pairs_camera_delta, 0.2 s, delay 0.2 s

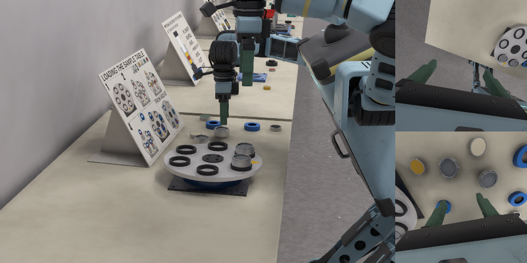R 84 -44 2067, 2 95 30, 11 -30 95, 69. L 100 -121 1364, -2 95 31, 2 -31 95, 110. Base. Camera 688, 2 -95 -31

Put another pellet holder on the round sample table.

R: position x=-5 y=+6 z=+84 rotation rx=+0.6 ry=-0.8 rz=+2.2 | L: position x=+0 y=+0 z=+0 rotation rx=-0.1 ry=+0.0 rz=+0.0 | base forward=+0 left=+0 turn_left=+0.0
